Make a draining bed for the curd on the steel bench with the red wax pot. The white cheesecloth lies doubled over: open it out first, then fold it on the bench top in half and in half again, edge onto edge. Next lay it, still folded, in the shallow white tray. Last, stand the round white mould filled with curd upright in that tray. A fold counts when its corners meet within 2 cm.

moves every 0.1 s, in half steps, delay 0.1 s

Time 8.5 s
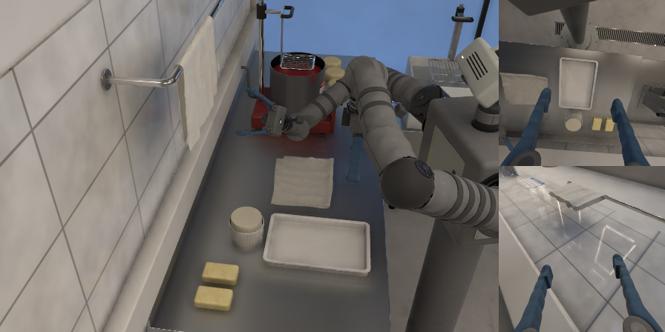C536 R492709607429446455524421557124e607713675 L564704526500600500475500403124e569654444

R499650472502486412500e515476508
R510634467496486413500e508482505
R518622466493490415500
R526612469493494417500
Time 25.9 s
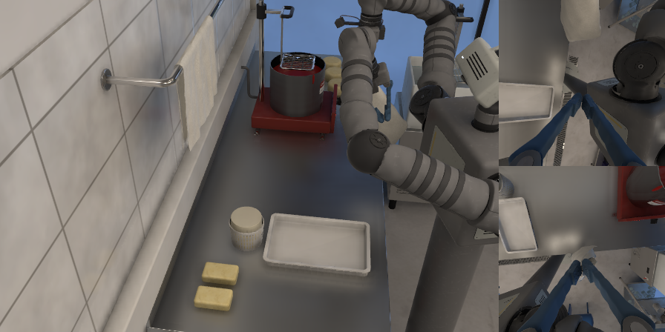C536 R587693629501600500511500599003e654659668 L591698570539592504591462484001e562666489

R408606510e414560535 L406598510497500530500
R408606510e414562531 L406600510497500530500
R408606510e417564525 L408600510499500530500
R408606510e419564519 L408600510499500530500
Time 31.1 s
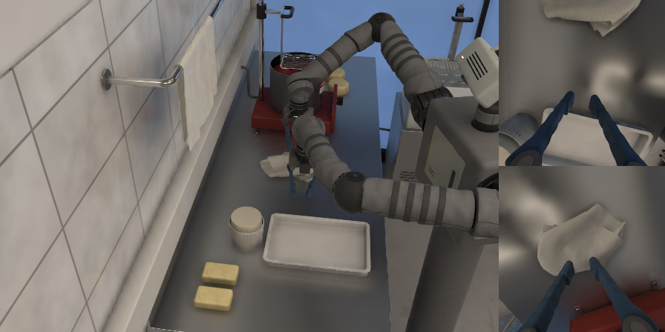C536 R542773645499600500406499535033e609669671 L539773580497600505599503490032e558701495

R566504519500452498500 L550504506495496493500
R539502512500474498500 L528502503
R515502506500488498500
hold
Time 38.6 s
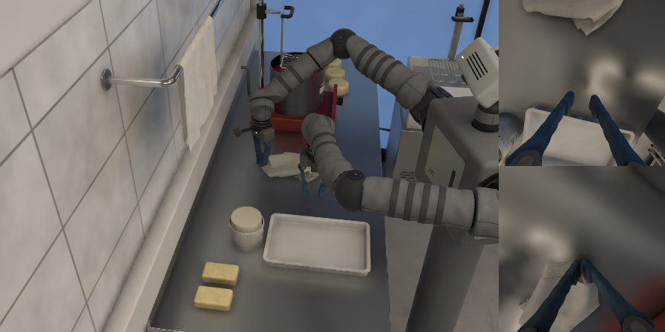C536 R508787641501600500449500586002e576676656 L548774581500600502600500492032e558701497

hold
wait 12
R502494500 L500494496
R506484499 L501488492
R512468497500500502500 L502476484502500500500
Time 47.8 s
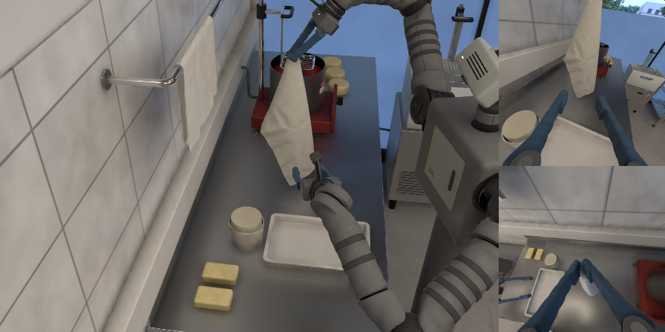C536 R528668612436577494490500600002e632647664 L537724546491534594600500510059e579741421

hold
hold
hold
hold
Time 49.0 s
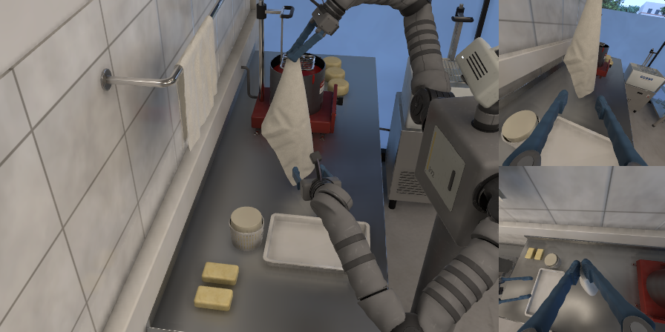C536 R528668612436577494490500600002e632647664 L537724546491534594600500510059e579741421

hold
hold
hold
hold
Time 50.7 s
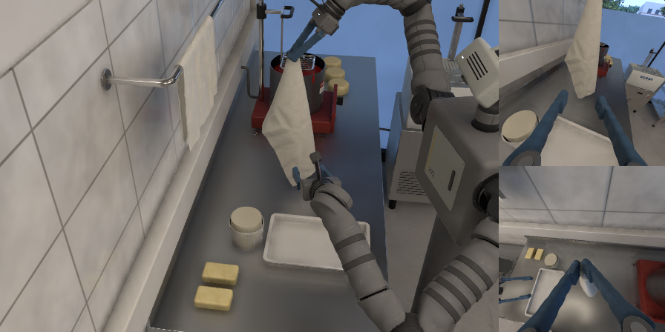C536 R528668612436577494490500600002e632647664 L537724546491534594600500510059e579741421

hold
hold
hold
hold
hold
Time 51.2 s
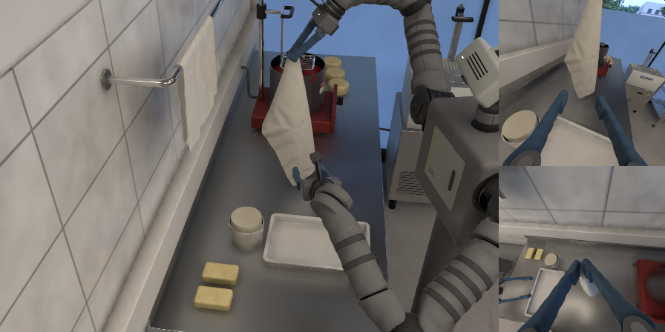C536 R528668612436577494490500600002e632647664 L537724546491534594600500510059e579741421

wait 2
R500500498
R500498498500496500500
R500496496500492500500 L498500500
R501494494498488502500 L496500500500502500500
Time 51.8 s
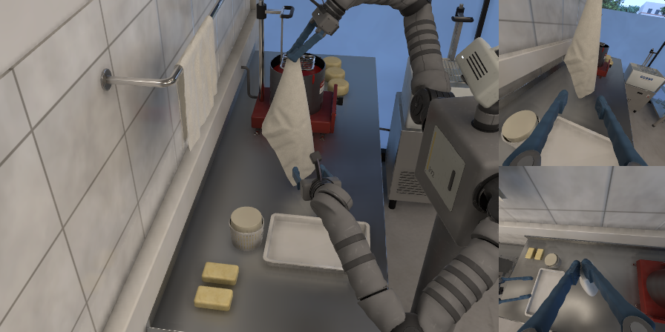C536 R528668612436577494490500599002e632647664 L537724546491534594600500510059e579741421

R501492492498484502500 L494498499502504500500
R501490490498480502500 L492498497502506500500
R500488486498474502500 L490498497502506500500
R500484484496470502500 L488498497502506500500
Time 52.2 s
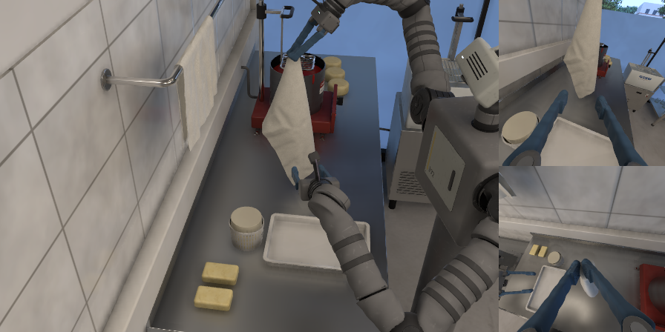C536 R528666611436576487481501598002e631649665 L536723546493533594600500508059e579741422

R502482480496464502500 L488496497504508498500
R502478478496460504500 L486496496504508498500
R503478476496456504500 L484498496504510498500
R503478476496454504500 L482498496504510500500
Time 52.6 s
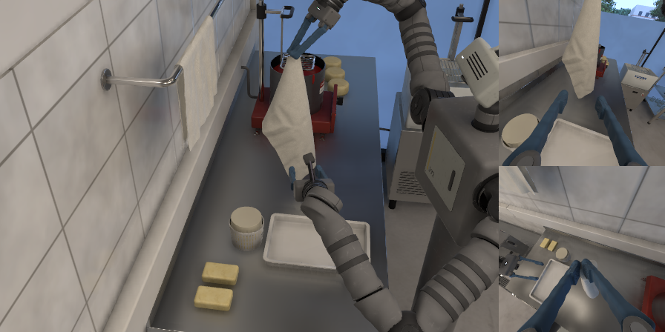C536 R528664608439575475465502594002e629652667 L535723546496532595600500504059e578741423

R503476474494452503500 L482498496504510500500
R503476474494452503500 L484496496504510500500
R505476474493452505500 L484498496504510500500
R505476476495452506500 L482498496504510498500
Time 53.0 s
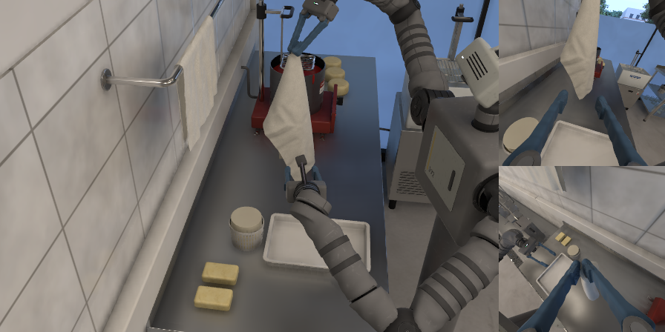C536 R529659603448573456438504579002e625654668 L531722545503530595600500497059e576741425

R505476476496452504500 L483498494504510498500
R505476474496452504500 L482496496504510500500
R505476474494452503500 L484496496504512500500
R505476476494452503500 L484496496504512500500
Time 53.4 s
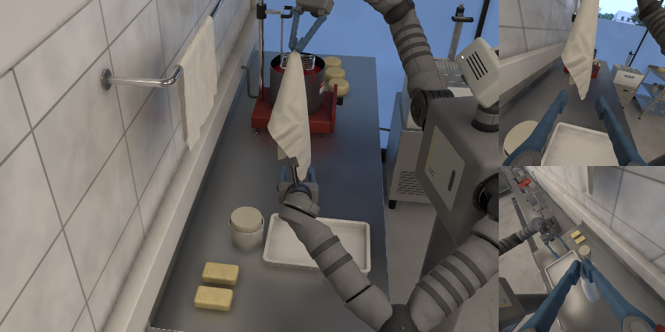C536 R530656600459571442421504561002e620653667 L529722544508528596600499492059e575740427

R505476476494452503500 L482496496504510498500
R505476476496452504500 L483496494504510498500
R505476476495454506500 L485496494504510500500
R504476478496456504500 L484496496506510501497
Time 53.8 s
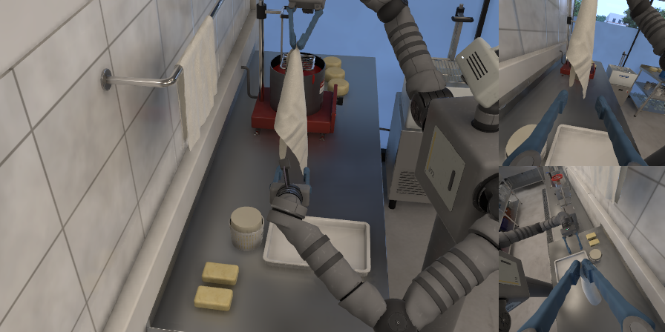C536 R531652595476568431407504536002e613649663 L526721544514525596599499485059e572739430

R504478480496458504500 L486498496504508500500
R504482482496462504500 L486498496504508500492
R506484485496468502500 L488498497502506500500
R504488486496474502500 L490498497502506500496
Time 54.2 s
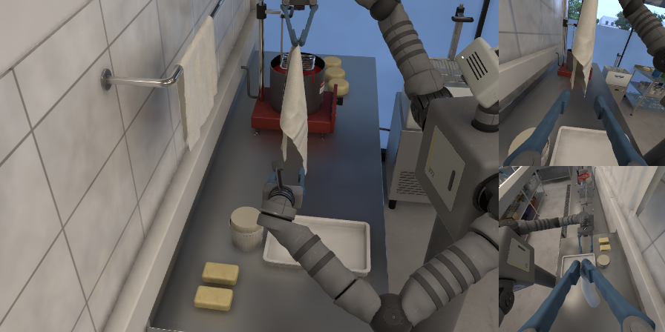C536 R531648592493566425401502511002e606645657 L523721543520522595598500480052e570737432

R503490490498478502500
R503492492498482502500 L494500497502504500500
R503494494500488500500 L496500500
R500496496500492500500
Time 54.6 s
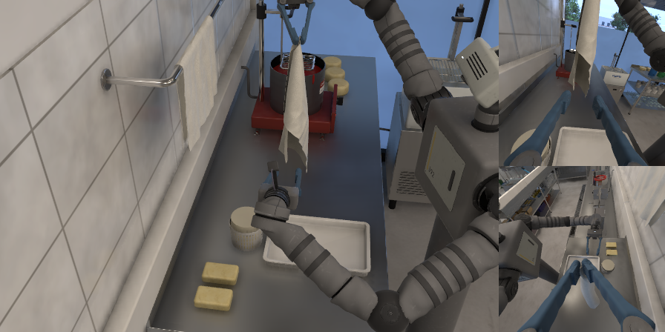C536 R532645590505564424400500494002e601643654 L522721542523521595597500476047e569736434

hold
hold
hold
hold
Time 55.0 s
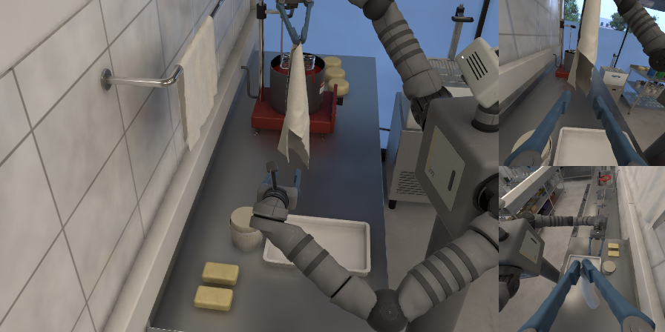C536 R532645589508564424400500490002e599643652 L521721542524521595597501475047e569736434

hold
hold
hold
hold
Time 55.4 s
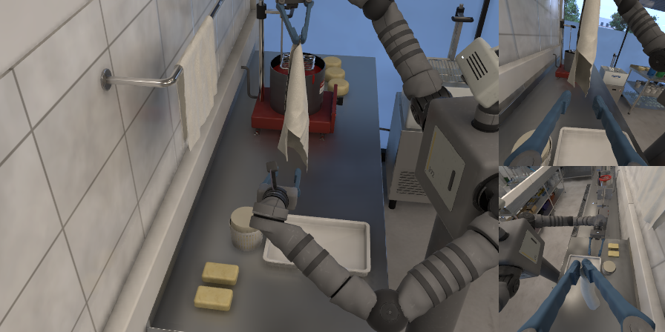C536 R532645589508564424400500490002e599643652 L521721542524521595597501476047e569736434

hold
hold
hold
hold
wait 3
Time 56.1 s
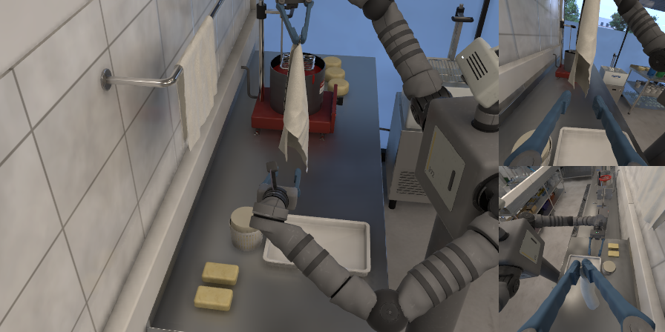C536 R532645589508564424400500490002e599643652 L521721542524521595597501476047e569736434

hold
hold
hold
hold
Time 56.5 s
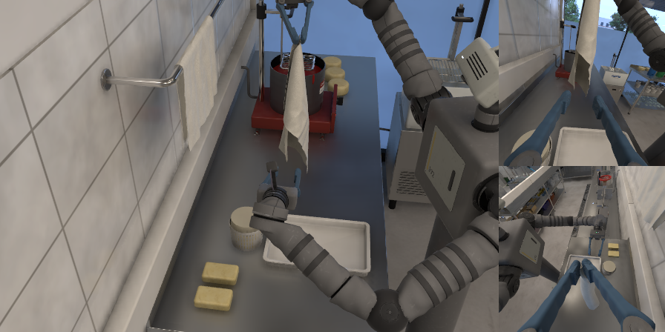C536 R532645589508564424400500490002e599643652 L521721542524521595597501476047e569736434

hold
hold
hold
hold
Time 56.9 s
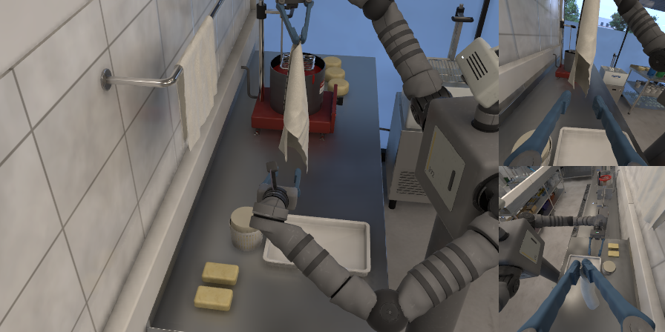C536 R532645589508564424400500490002e599643652 L521721542524521595597501476047e569736434

hold
hold
hold
hold
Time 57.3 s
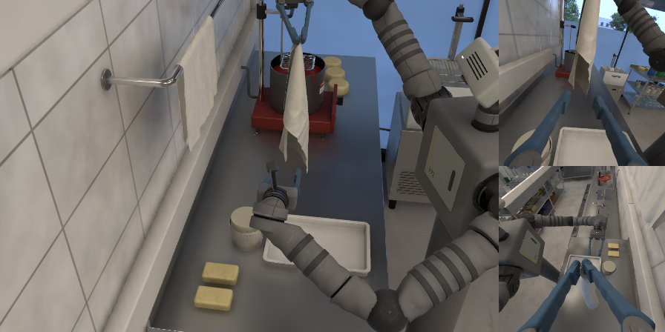C536 R532645589508564424400500490002e599643652 L521721542524521595597501476047e569736434

hold
hold
hold
hold
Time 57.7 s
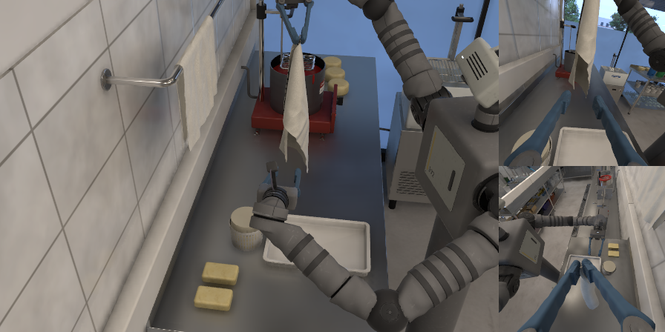C536 R532645589508564424400500490002e599643652 L521721542524521595597501476047e569736434

hold
hold
hold
hold
hold
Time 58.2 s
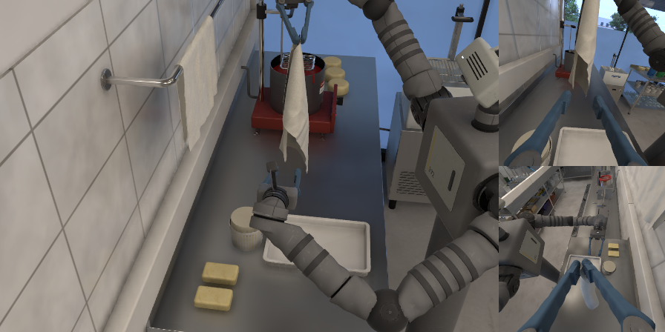C536 R532645589508564424400500490002e599643652 L521721542524521595597501476047e569736434

hold
hold
hold
hold
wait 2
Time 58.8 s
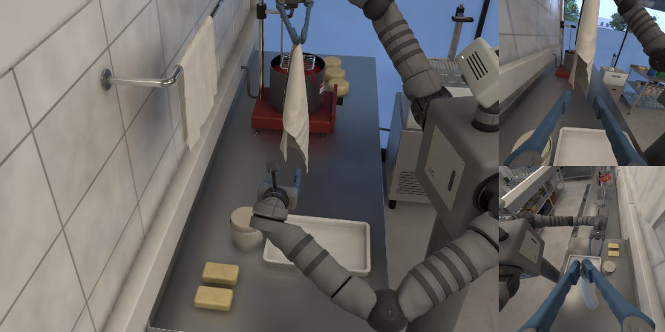C536 R532645589508564424400500490002e599643652 L521721542524521595597501476047e569736434

hold
hold
hold
hold
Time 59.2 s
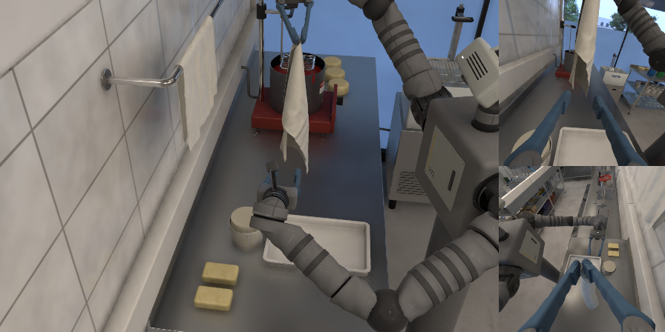C536 R532645589508564424400500490002e599643652 L521721542524521595597501476047e569736434

hold
hold
hold
hold
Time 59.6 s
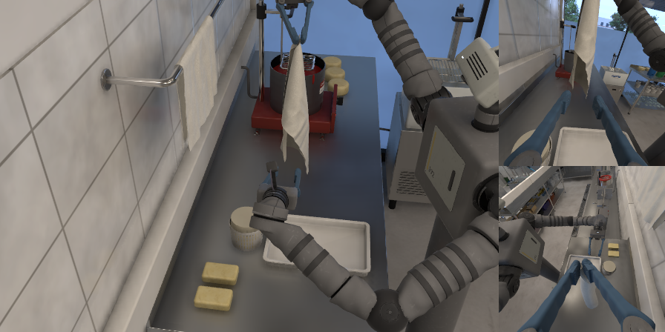C536 R532645589508564424400500490002e599643652 L521721542524521595597501476047e569736434

hold
hold
hold
hold
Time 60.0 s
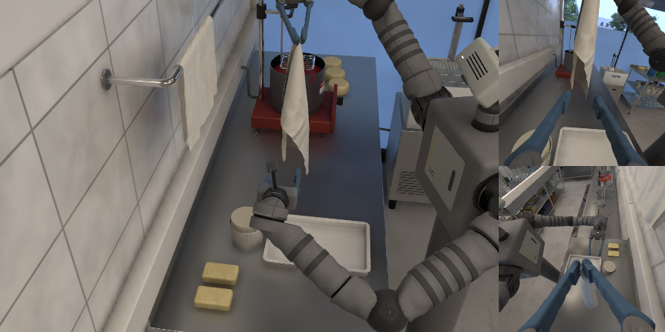C536 R532645589508564424400500490002e599643652 L521721542524521595597501476047e569736434

hold
hold
hold
hold
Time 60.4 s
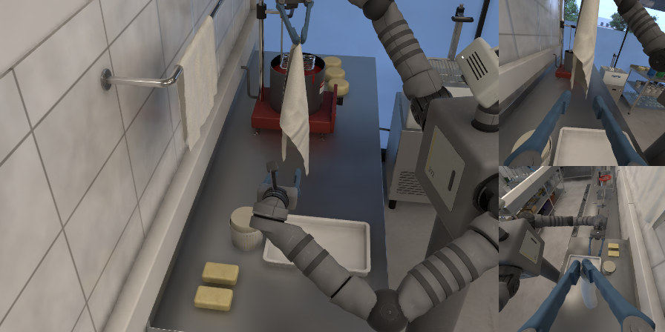C536 R532645589508564424400500490002e599643652 L521721542524521595597501476047e569736434

hold
hold
hold
hold
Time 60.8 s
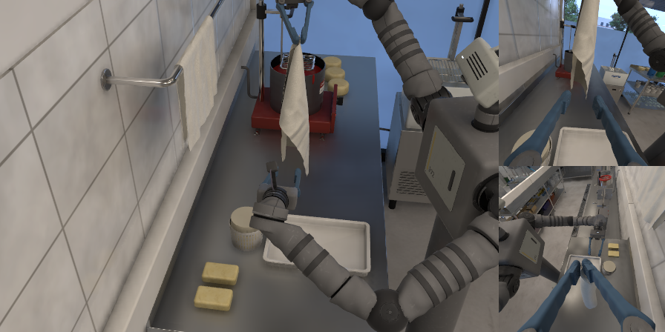C536 R532645589508564424400500490002e599643652 L521721542524521595597501476047e569736434

hold
hold
hold
hold
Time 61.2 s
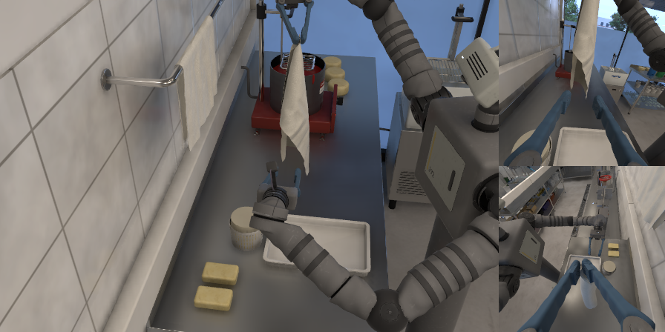C536 R532645589508564424400500490002e599643652 L521721542524521595597501476047e569736434

hold
hold
hold
L501506512502500498497
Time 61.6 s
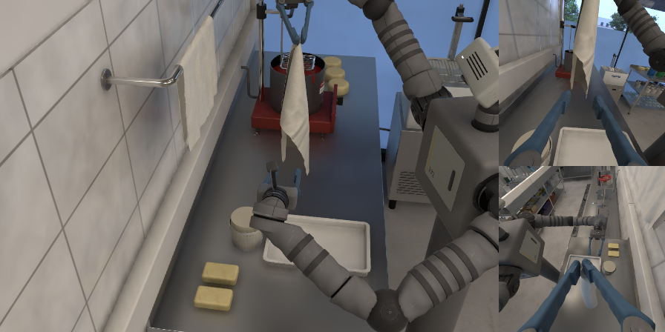C536 R532645589508564424400500490002e599643652 L521721542524521595597501476047e569736434

L499516526504498498495
L501532548506496497500
L501542564508494499500
L502550577510492497500
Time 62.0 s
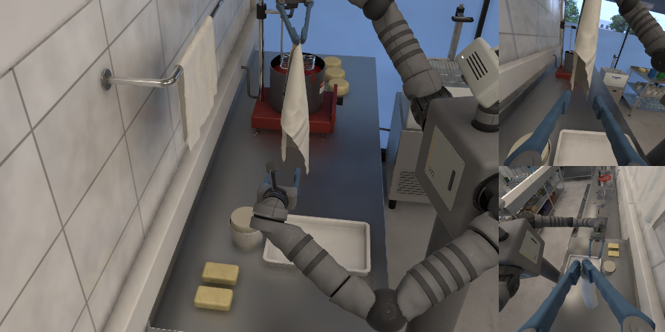C536 R532645589508564424400500490002e599643652 L521722545524519595597500476047e569739437

L501552581512492497496
L503548581510492497500
L506542577508494499500
L508532571
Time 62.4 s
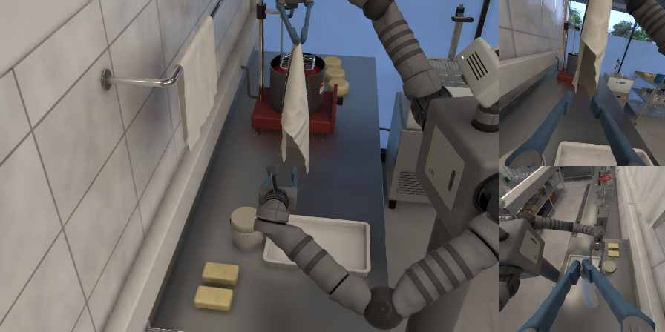C536 R532645589508564424400500490002e599643652 L522731558520513597598500480038e571747445

L511526566
L509520559500498500500
L508516551
L506510537
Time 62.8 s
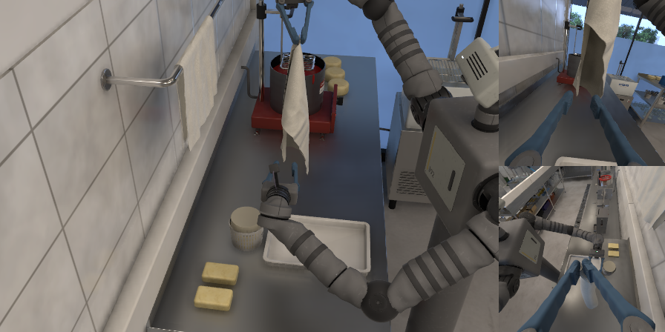C536 R532645589508564424400500490002e599643652 L523736570519510598598500481038e571750453

L504506521
hold
hold
hold
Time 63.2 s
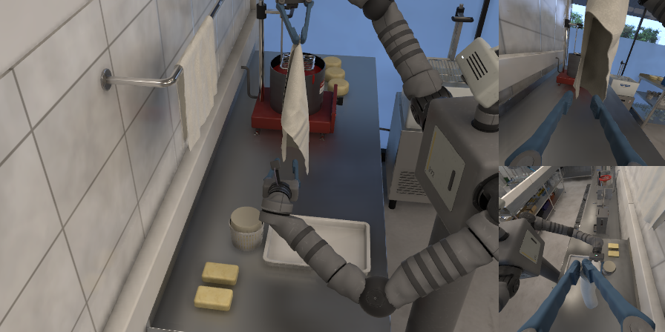C536 R532645589508564424400500490002e599643652 L524738576518511598598500482038e571751456

hold
L500500500
hold
hold
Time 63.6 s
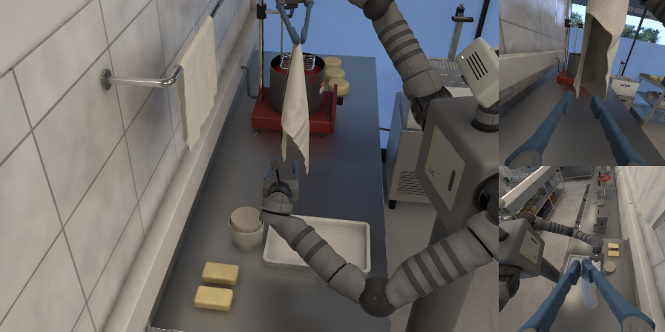C536 R532645589508564424400500490002e599643652 L524738576518511598598500482038e571751456

hold
hold
hold
hold
